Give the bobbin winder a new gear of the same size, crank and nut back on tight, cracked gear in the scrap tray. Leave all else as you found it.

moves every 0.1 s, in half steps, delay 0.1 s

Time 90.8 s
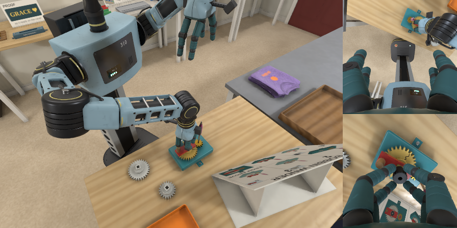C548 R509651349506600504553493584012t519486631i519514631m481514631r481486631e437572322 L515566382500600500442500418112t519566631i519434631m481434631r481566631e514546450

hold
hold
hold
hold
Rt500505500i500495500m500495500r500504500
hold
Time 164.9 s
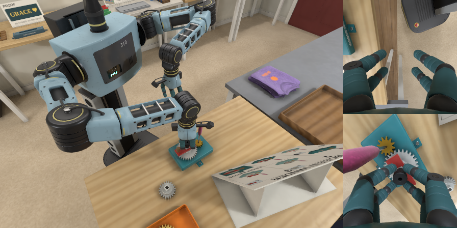C548 R509651349506600504498504400008t519488631i519512631m481512631r481488631e436582319 L495642405500600500447500585046t519531631i519469631m481469631r481531631e533577470

Rt500504500i500495500m500494500r500506500
Rt500504500i500495500m500499500r500505500
Rt500504500m500500499r500501500
R498498501500508500500t500501500i500497499m500494498r500504498
R498500501503548501500t500504497i500491495m500488495r500510495e503492503
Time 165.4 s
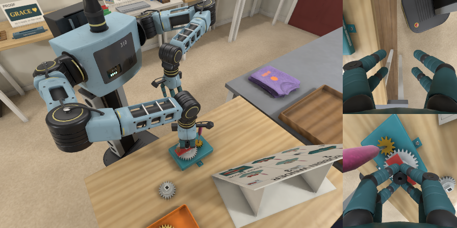C548 R509651349506600504497504400000t519493631i519507632m481510632r481492632e436582319 L495642405500600500447500585046t519531631i519469631m481469631r481531631e533577470

R498500501505596502500t500504497
R498498501508632503500i500493496m500491496r500508496
R498498501509644505500t500505498i500492496m500491496r500509496
R498498501509646505500t500506498i500491496m500490496r500508496
R498498501509646505500t500507497i500489494m500488494r500510495
